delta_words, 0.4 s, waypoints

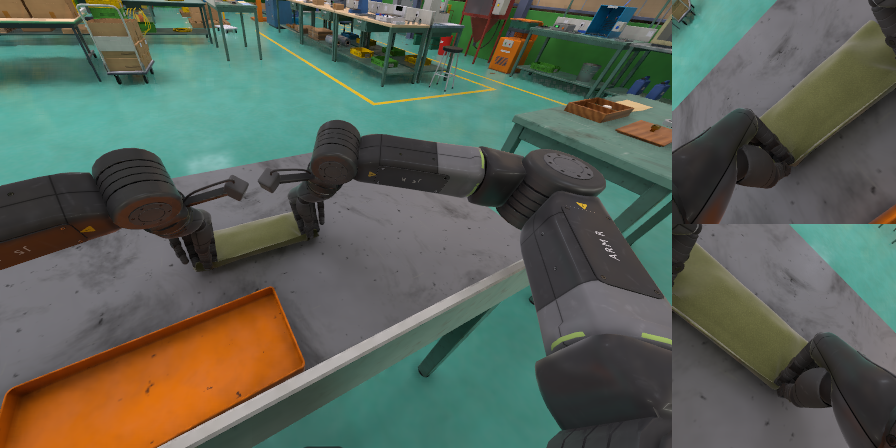R -42 397 390, 7 98 -19, -53 20 83, 0, tips 8 42 124, 18 49 125, 2 55 129, -13 47 122, -27 49 109. L -213 399 308, 11 98 -18, 32 -20 -92, 0, tips 7 -40 124, 18 -48 124, 3 -54 127, -12 -47 122, -28 -48 109. Base. Camera 428, 4 69 73, 100 -6 0

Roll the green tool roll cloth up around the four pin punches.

R right 2 up 1 near 3 tipright 1t509513494i503498498m503496495r499509502l498509501 L up 1 near 3 tipaway 0t509487495i502502499m502500497r499491501l498492502 B500500500
